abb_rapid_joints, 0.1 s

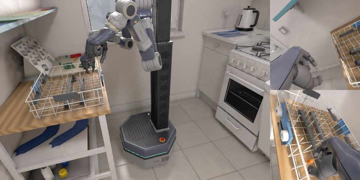R joints -16 5 -16 104 9 -72 -12, 395 28 900, 0 0 -100, 71 70 0, 16, tips 15 25 124, 15 69 125, 7 44 74, -10 40 66, -21 39 59. L joints 91 28 -36 128 45 -102 -7, 344 421 1098, 17 0 -98, -95 -26 -17, 17, tips 15 -24 124, 15 -69 125, 6 -43 75, -10 -41 66, -21 -40 59. Torso joints 672. Base. Camera 339 1112 1328, -19 -85 -50, -97 25 -6
T_ROB_R: MoveAbsJ [-15.9,5.2,-16.3,103.8,9.1,-72.4,-12.0], vmax, fine, tool0;
T_ROB_R: g_MoveTo 16.4;
T_ROB_R: Set_thumb [15.0,25.1,124.2];
T_ROB_R: Set_index [14.8,69.5,125.3];
T_ROB_R: Set_middle [6.6,43.5,74.2];
T_ROB_R: Set_ring [-10.0,39.9,65.7];
T_ROB_R: Set_little [-21.1,38.8,59.2];
T_ROB_L: MoveAbsJ [91.1,27.9,-35.5,128.0,45.4,-102.2,-7.4], vmax, fine, tool0;
T_ROB_L: g_MoveTo 17.0;
T_ROB_L: Set_thumb [15.0,-24.2,124.1];
T_ROB_L: Set_index [15.1,-69.1,125.0];
T_ROB_L: Set_middle [5.9,-43.3,74.5];
T_ROB_L: Set_ring [-10.0,-40.6,66.4];
T_ROB_L: Set_little [-21.0,-39.5,59.5];
Set_torso [672.5];
Set_base [0.0,0.0,0.0];

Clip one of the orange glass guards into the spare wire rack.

T_ROB_R: MoveAbsJ [-16.0,5.8,-16.4,104.5,9.1,-73.7,-11.6], vmax, fine, tool0;
T_ROB_R: g_MoveTo 15.8;
T_ROB_R: Set_thumb [14.8,25.5,124.0];
T_ROB_R: Set_index [14.6,69.1,125.4];
T_ROB_R: Set_middle [6.5,43.2,74.4];
T_ROB_R: Set_ring [-10.0,40.4,65.7];
T_ROB_R: Set_little [-20.9,38.8,58.7];
T_ROB_L: Set_thumb [14.8,-24.1,123.9];
T_ROB_L: Set_index [15.1,-69.2,125.0];
T_ROB_L: Set_middle [5.9,-44.1,75.3];
T_ROB_L: Set_ring [-10.0,-40.6,66.3];
T_ROB_L: Set_little [-20.9,-39.5,59.5];
Set_base [0.0,-0.1,0.0];
